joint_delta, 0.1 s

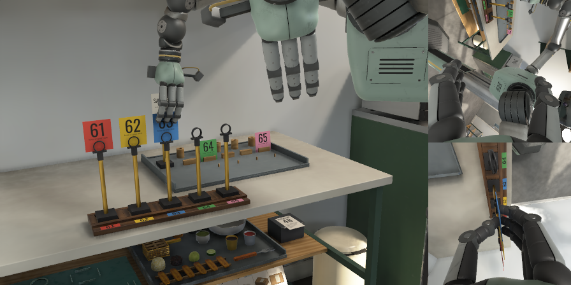R joints 109 21 -116 87 -61 20 26, 602 -72 278, 5 18 -98, -68 73 10, 0, tips 0 -7 145, 23 7 146, 0 7 146, -23 8 146. L joints 56 142 -61 129 -41 85 -132, 206 367 495, 11 -88 -47, 24 -44 87, 126, tips 0 76 145, 23 -74 147, 0 -74 147, -23 -74 147. Torso joints 896. Base. Camera 101 1000 527, 31 -91 -27, -95 -31 -3

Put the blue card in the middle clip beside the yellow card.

R499499499499501500497500t500508497i500495498m500494497r500496498 Li500500500m500500500r500500500 B500500500
